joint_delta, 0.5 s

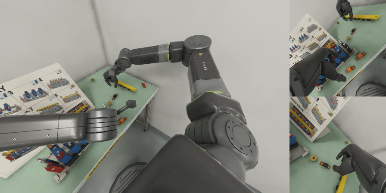R joints 110 52 -115 97 87 -40 19, 560 -231 106, 0 0 -100, 88 48 1, 11, tips 15 28 125, 15 66 126, 6 44 74, -10 40 66, -21 39 60. L joints 102 1 -97 122 61 -99 121, 331 -72 113, 0 0 -100, -100 -2 0, 54, tips 15 -2 126, 19 -94 127, 5 -47 97, -10 -40 66, -21 -39 59. Torso joints 262. Base. Head -42 45. Camera 86 -57 530, 48 -47 -74, -67 -74 4

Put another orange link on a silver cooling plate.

R500500500500500500500501t501500500i500500500m500500500r500500499l500500499 L500500500500500500500518t500514496i496489497m501503478r500500500l500500500 B500500500 E501500
